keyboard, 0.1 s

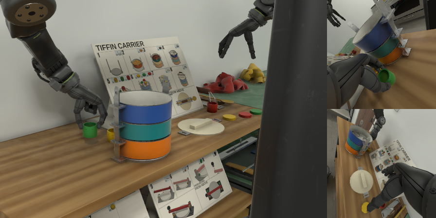R 241 171 1157, 0 100 0, -100 0 2, 81, tips 13 -10 103, 18 89 104, 3 89 105, -11 90 102, -24 88 86. L -191 344 949, 0 100 0, -95 -1 -31, 34, tips 13 -15 104, 20 -62 105, 5 -61 105, -8 -35 48, -18 -35 43. Base. Camera 414, 1 29 96, 100 -3 0

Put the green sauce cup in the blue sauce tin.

L> r11 x15
